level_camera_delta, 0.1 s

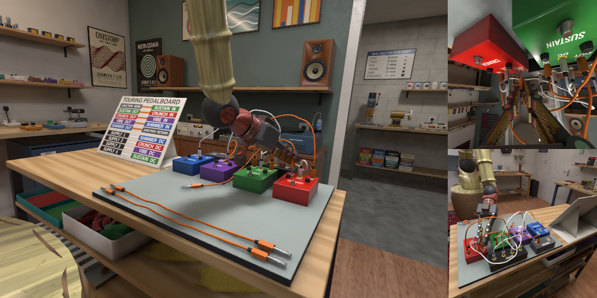R 201 142 634, 75 46 48, -53 0 85, 13. Camera 253, 1 20 98, 100 -4 0

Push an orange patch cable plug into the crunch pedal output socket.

R495503496499500501487
